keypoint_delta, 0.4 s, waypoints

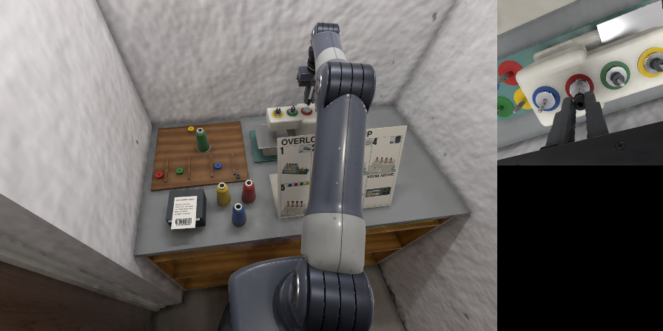R 220 575 713, 0 100 0, -100 0 -6, 15. Base. Head -7 54. Camera 818, 0 81 59, 100 0 0

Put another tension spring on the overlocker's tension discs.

R500502501487500500515500501 B500500500 E500500
